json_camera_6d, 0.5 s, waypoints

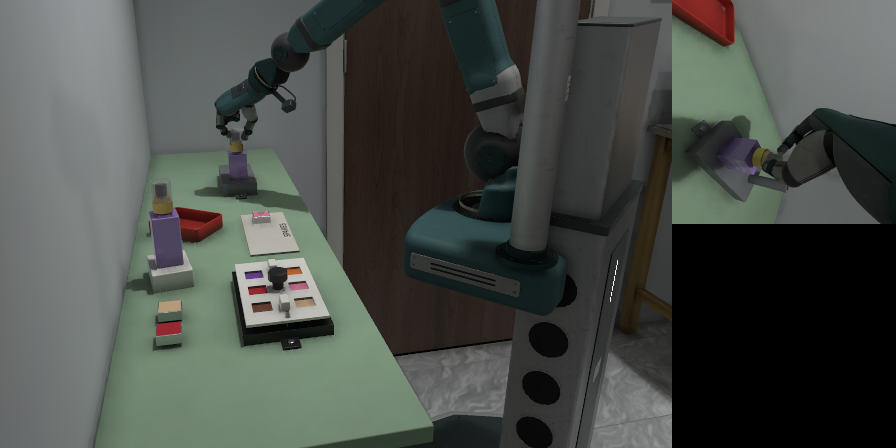R -219 -200 1302, -10 56 82, -99 6 -16, 9, tips 24 30 124, 16 63 124, 7 45 63. Camera 1218, 0 -93 -36
{"arm": {"position": [-0.219, -0.200, 1.302], "rotation": [0.140, 0.826, -0.546, -0.985, 0.061, -0.161], "gripper": 0.009, "thumb": [0.024, 0.030, 0.124], "index": [0.016, 0.063, 0.124], "middle": [0.007, 0.045, 0.063]}}

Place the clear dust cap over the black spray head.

{"arm": {"position": [-0.220, -0.204, 1.301], "rotation": [0.139, 0.826, -0.546, -0.985, 0.059, -0.162], "gripper": 0.000, "thumb": [0.019, 0.040, 0.121], "index": [0.017, 0.053, 0.122], "middle": [0.007, 0.046, 0.062]}}
